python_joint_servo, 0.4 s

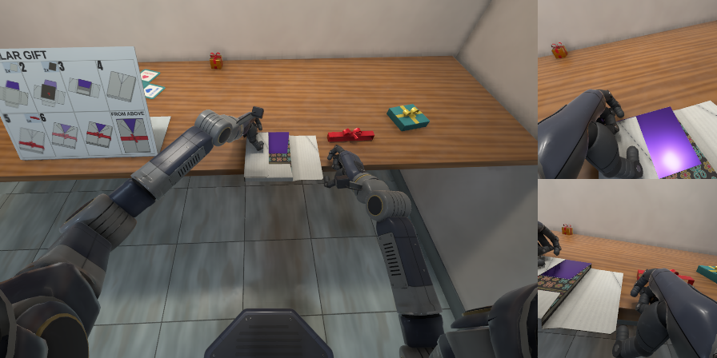R joints 85 14 -87 101 31 -36 16, 547 -172 5, 43 46 -78, 90 -21 38, 31, tips 15 15 107, 16 79 108, 6 44 74, -10 40 66, -21 39 59. L joints 22 55 -67 67 40 -44 52, 664 19 19, 10 -50 -86, -99 -6 -9, 31, tips 16 -15 108, 16 -79 108, 6 -44 74, -10 -41 66, -21 -39 60. Torso joints 507. Base. Head 0 54. Camera 104 0 559, 59 0 -81, 0 -100 0
right.servo_j([1.487, 0.246, -1.514, 1.767, 0.541, -0.634, 0.272])
right.gripper.move(0.031)
right.move_thumb(0.015, 0.015, 0.107)
right.move_index(0.016, 0.079, 0.108)
right.move_middle(0.006, 0.044, 0.074)
right.move_ring(-0.010, 0.040, 0.066)
right.move_little(-0.021, 0.039, 0.059)
left.servo_j([0.383, 0.955, -1.170, 1.166, 0.695, -0.764, 0.910])
left.gripper.move(0.031)
left.move_thumb(0.016, -0.015, 0.108)
left.move_index(0.016, -0.079, 0.108)
left.move_middle(0.006, -0.044, 0.074)
left.move_ring(-0.010, -0.041, 0.066)
left.move_little(-0.021, -0.039, 0.060)
torso.move(0.507)
base.move(0.000, 0.000, 0.000)
head.move(-0.003, 0.940)

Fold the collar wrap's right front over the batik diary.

right.servo_j([1.390, 0.206, -1.462, 1.728, 0.458, -0.597, 0.303])
right.move_index(0.015, 0.079, 0.108)
right.move_middle(0.006, 0.044, 0.075)
right.move_ring(-0.010, 0.040, 0.067)
right.move_little(-0.021, 0.039, 0.060)
left.servo_j([0.380, 0.948, -1.173, 1.160, 0.683, -0.753, 0.913])
left.move_thumb(0.014, -0.015, 0.108)
left.move_index(0.016, -0.080, 0.109)
left.move_middle(0.006, -0.044, 0.073)
left.move_little(-0.022, -0.039, 0.060)
